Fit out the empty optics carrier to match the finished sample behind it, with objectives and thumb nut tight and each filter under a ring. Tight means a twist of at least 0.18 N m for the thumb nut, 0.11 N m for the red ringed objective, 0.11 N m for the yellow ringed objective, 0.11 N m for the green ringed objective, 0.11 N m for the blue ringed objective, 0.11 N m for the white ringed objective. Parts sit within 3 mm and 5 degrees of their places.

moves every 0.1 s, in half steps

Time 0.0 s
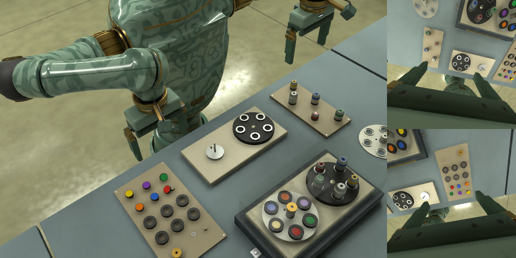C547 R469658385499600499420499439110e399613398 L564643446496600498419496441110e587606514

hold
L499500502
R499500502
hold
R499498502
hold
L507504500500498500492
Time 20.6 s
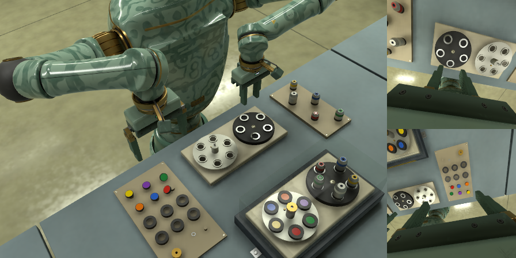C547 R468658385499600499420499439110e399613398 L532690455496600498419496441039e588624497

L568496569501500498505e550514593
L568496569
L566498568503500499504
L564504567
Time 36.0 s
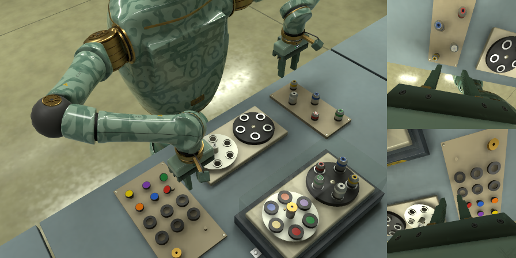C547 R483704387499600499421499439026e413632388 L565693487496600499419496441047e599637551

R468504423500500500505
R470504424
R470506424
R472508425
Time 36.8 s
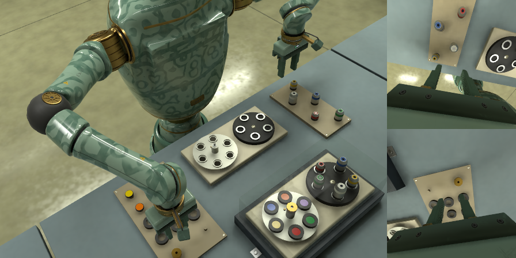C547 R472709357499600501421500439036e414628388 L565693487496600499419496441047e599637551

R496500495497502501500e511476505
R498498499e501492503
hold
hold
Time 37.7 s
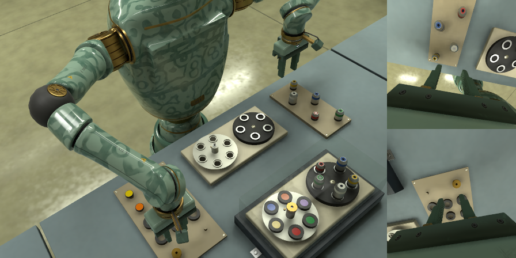C547 R472710356499600499420499441041e415626389 L565693487496600499419496441047e599637551

R500510493500518500497e496522495
R496516491500526500496e496528495
R496518488500528500500e496528495
R497516486498530499500e499526494
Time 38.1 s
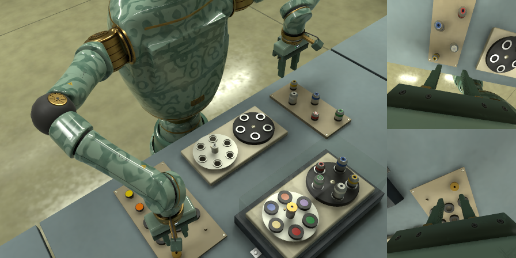C547 R472713354499600500411499455036e414631388 L565693487496600499419496441047e599637551

R497518486498530499500e500524496
R499522487500530500500
R500524486500530500500
R499530487500526500500
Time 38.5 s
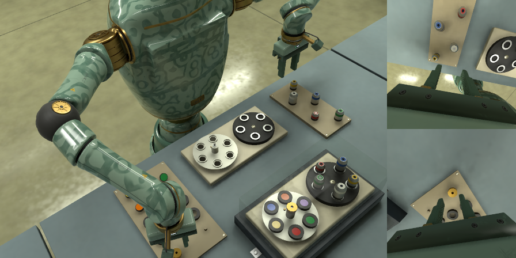C547 R472718351499600500403499477036e416635387 L565693487496600499419496441047e599637551

R498530492500516500500
R498528496497508501500
R498522499
R499514502500500500500
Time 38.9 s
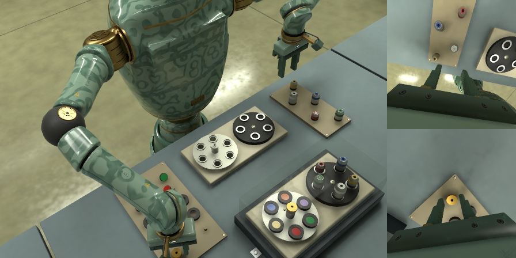C547 R472724349498600499401498485036e417639386 L565693487496600499419496441047e599637551

R499506502
R500502500
hold
hold
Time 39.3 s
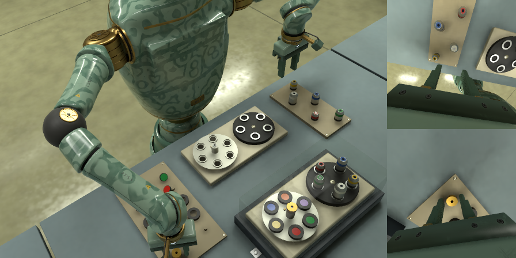C547 R472725349498600500401498485036e417640386 L565693487496600499419496441047e599637551

hold
hold
hold
R499496502
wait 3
R498500499
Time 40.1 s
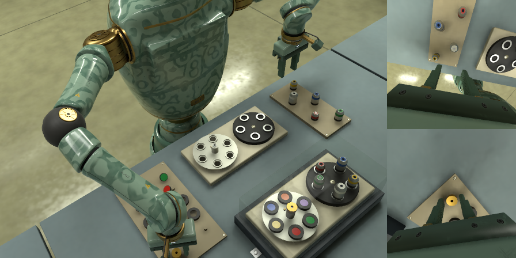C547 R471725349498600500401498485036e417639386 L565693487496600499419496441047e599637551

R497502498500500500493
hold
R499500502500500500493
hold
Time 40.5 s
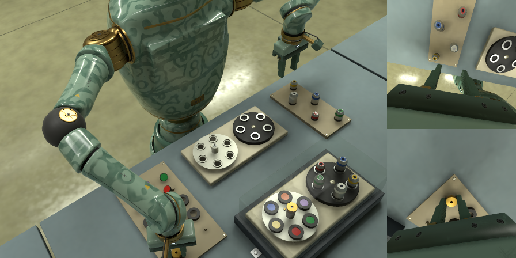C547 R471725349498600500401498485025e417640386 L565693487496600499419496441047e599637551

R500498500500500500493
hold
hold
hold
R499484502
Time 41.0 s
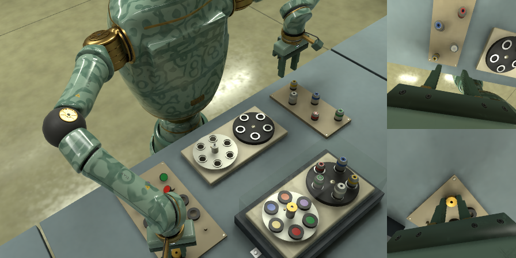C547 R471725349498600500401498485025e417640386 L565693487496600499419496441047e599637551

R498468503
R500448504
R504434509500498500500
R508432524500496500500
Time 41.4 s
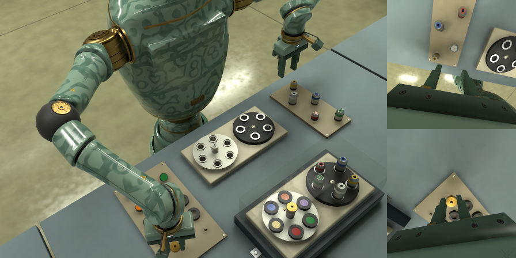C547 R471715350499600499401499484025e415634387 L565693487496600499419496441047e599637551

R517440541500492500500
R524460560502488501500
R528478572502486501500
R527488576500486500500
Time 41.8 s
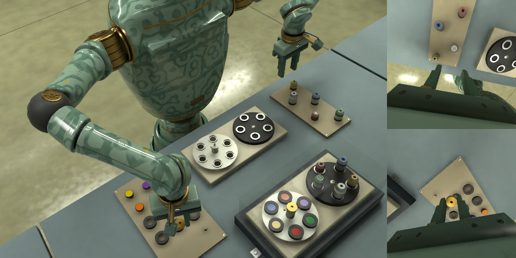C547 R476706362498600499403498477025e413628388 L565693487496600499419496441047e599637551

R525492577501484498500
R525494577503484499500
R526494578502484501500
R528494579500486500500
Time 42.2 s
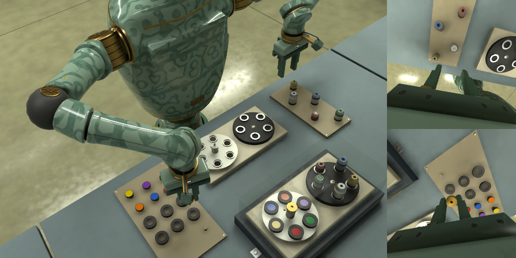C547 R481704379498600499406498465025e414626389 L565693487496600499419496441047e599637551

R528492579501486498500e522482502
R527492581501484498500e528486501
R526494583502484501500e529490499
R524494582502486501500e538490500
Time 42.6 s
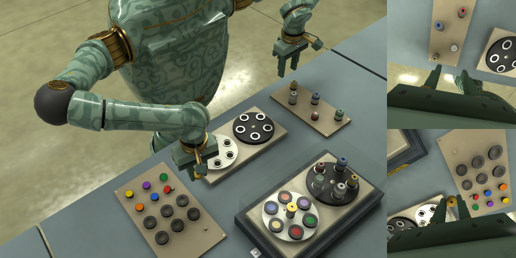C547 R487703396499600499411498455025e419623389 L565693487496600499419496441047e599637551

R525494580500486500500
R528494579501484498500
R528496579503484499500
R527498576503486499500
